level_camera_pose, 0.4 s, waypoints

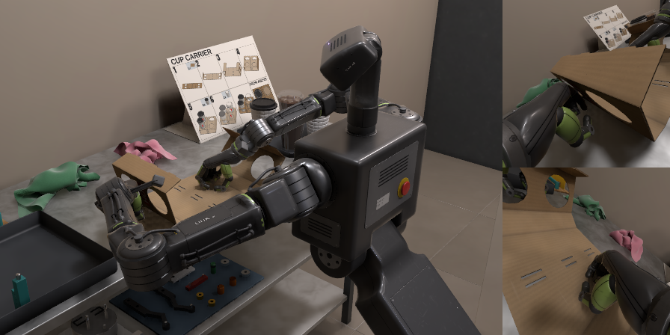R -114 843 1570, -17 97 -17, -96 -12 27, 1, tips 18 36 106, 18 60 108, 7 43 74, -10 40 66, -22 39 60. L -286 803 1389, 20 91 37, 29 31 -91, 3, tips 17 -34 106, 18 -60 108, 6 -43 74, -10 -40 66, -21 -39 60. Base. Camera 842, 0 44 90, 100 0 0
R471711643483597483404488527001t500500500i500500500m500500500r500500500l500500500 L429701597520591537529531409003t500500500i500500500m500500500r500500500l500500500 B500500500

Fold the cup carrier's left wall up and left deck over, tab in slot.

R472713643483597483404488527009t499492506r500500499l500501500 L426699594515589543501544410003l500500499
